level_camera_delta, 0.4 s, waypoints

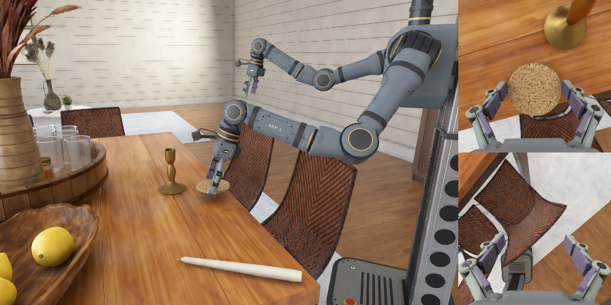R 93 191 1535, -21 97 9, 39 0 92, 106. L -55 370 871, -34 94 -4, -12 0 99, 99. Camera 409, 0 30 95, 100 0 0

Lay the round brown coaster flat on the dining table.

R500500500 L459501358500462501494
